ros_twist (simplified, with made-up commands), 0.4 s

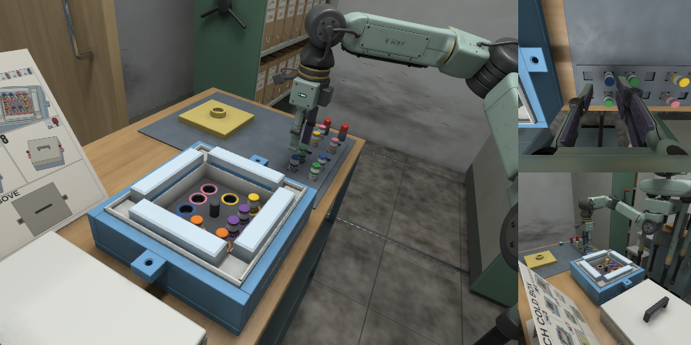R 665 -172 909, 0 0 -100, 0 -100 0, 38. Base. Camera 488 452 1260, 31 -75 -58, -87 -47 13

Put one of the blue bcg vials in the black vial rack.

twist: {linear: {x: -0.006, y: -0.018, z: -0.056}, angular: {x: 0.01, y: -0.01, z: -0.01}}
gripper: {position: 0.038}
cmd_vel: {linear: {x: 0.000, y: 0.000}, angular: {z: 0.000}}
